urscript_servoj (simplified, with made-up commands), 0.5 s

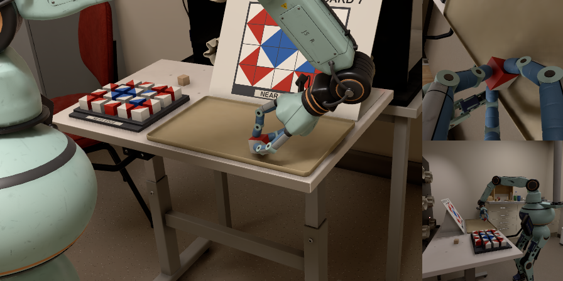R joints 44 70 70 38 81 21, 390 -236 768, -2 78 -63, 1 -63 -78, 24, tips 0 -9 145, 22 12 146, -22 12 146. Torso joints 281. Base. Camera -538 -780 1312, 72 52 -45, 55 -83 -9
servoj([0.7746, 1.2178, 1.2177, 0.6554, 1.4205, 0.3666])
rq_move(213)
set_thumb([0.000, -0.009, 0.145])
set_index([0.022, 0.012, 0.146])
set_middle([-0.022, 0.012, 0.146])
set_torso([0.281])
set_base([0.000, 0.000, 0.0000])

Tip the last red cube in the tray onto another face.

servoj([0.5895, 1.1039, 1.2510, 0.3431, 1.2817, 0.8580])
rq_move(239)
set_thumb([0.000, -0.007, 0.144])
set_index([0.017, 0.010, 0.144])
set_middle([-0.017, 0.010, 0.144])
set_base([0.000, 0.000, 0.0003])
